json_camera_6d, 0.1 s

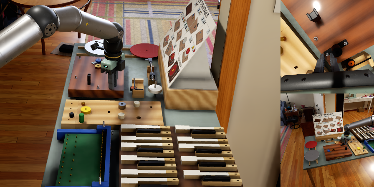R -109 -35 1699, -4 86 51, 44 -44 78, 14. Base. Camera 1673, 5 -86 -51
{"arm": {"position": [-0.109, -0.035, 1.699], "rotation": [-0.898, -0.257, 0.357, 0.438, -0.444, 0.782], "gripper": 0.014}, "base": [0.000, 0.000, 0.000]}

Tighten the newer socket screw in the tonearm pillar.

{"arm": {"position": [-0.112, -0.033, 1.698], "rotation": [-0.643, -0.415, 0.644, 0.765, -0.299, 0.570], "gripper": 0.000}, "base": [0.000, 0.000, 0.000]}
